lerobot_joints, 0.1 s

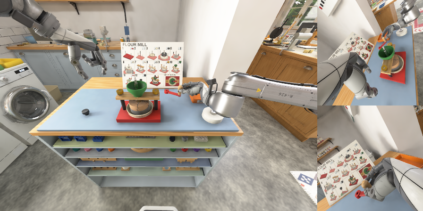R joints 68 73 -56 132 -152 57 -28, 618 -114 104, 49 80 -34, 85 -52 0, 16, tips 15 32 134, 26 65 135, 7 63 135, -11 47 60. L joints 122 92 -90 124 118 -60 12, 526 251 223, 0 0 -100, -71 71 0, 31, tips 13 -18 134, 16 -83 136, 7 -47 80, -11 -44 71. Torso joints 554. Camera 140 2 383, 77 1 -63, 2 -100 0
{"right_j1.pos": 68.4, "right_j2.pos": 72.7, "right_j3.pos": -55.6, "right_j4.pos": 131.6, "right_j5.pos": -151.9, "right_j6.pos": 56.7, "right_j7.pos": -27.8, "right_grip.pos": 15, "right_thumb_x.pos": 15.5, "right_thumb_y.pos": 31.5, "right_thumb_z.pos": 133.8, "right_index_x.pos": 25.9, "right_index_y.pos": 64.8, "right_index_z.pos": 135.3, "right_middle_x.pos": 6.6, "right_middle_y.pos": 62.5, "right_middle_z.pos": 134.9, "right_ring_x.pos": -10.7, "right_ring_y.pos": 47.0, "right_ring_z.pos": 60.1, "left_j1.pos": 122.1, "left_j2.pos": 92.2, "left_j3.pos": -90.3, "left_j4.pos": 123.6, "left_j5.pos": 117.9, "left_j6.pos": -60.1, "left_j7.pos": 11.8, "left_grip.pos": 30, "left_thumb_x.pos": 13.2, "left_thumb_y.pos": -18.1, "left_thumb_z.pos": 134.2, "left_index_x.pos": 16.5, "left_index_y.pos": -82.8, "left_index_z.pos": 136.0, "left_middle_x.pos": 6.9, "left_middle_y.pos": -47.2, "left_middle_z.pos": 80.2, "left_ring_x.pos": -10.6, "left_ring_y.pos": -43.7, "left_ring_z.pos": 71.4, "t1.pos": 553.7}

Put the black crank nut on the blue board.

{"right_j1.pos": 65.5, "right_j2.pos": 71.8, "right_j3.pos": -55.9, "right_j4.pos": 131.9, "right_j5.pos": -155.6, "right_j6.pos": 56.5, "right_j7.pos": -26.9, "right_grip.pos": 1, "right_thumb_x.pos": 12.4, "right_thumb_y.pos": 50.5, "right_thumb_z.pos": 127.8, "right_index_x.pos": 24.7, "right_index_y.pos": 55.2, "right_index_z.pos": 132.2, "right_middle_x.pos": 6.1, "right_middle_y.pos": 53.8, "right_middle_z.pos": 130.8, "right_ring_x.pos": -10.6, "right_ring_y.pos": 46.2, "right_ring_z.pos": 60.5, "left_j1.pos": 122.1, "left_j2.pos": 92.2, "left_j3.pos": -90.3, "left_j4.pos": 123.6, "left_j5.pos": 117.9, "left_j6.pos": -60.1, "left_j7.pos": 11.8, "left_grip.pos": 29, "left_thumb_x.pos": 13.5, "left_thumb_y.pos": -18.1, "left_thumb_z.pos": 134.3, "left_index_x.pos": 16.5, "left_index_y.pos": -82.9, "left_index_z.pos": 136.0, "left_middle_x.pos": 6.9, "left_middle_y.pos": -47.2, "left_middle_z.pos": 80.3, "left_ring_x.pos": -10.6, "left_ring_y.pos": -43.7, "left_ring_z.pos": 71.5, "t1.pos": 553.7}
